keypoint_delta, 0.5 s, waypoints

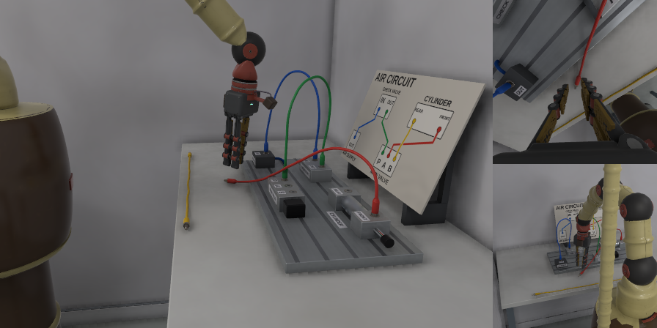R -28 284 999, -12 99 7, -52 0 -85, 28. Camera 1138, 0 29 96, 100 0 0

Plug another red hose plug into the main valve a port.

R495526483515500498497500513
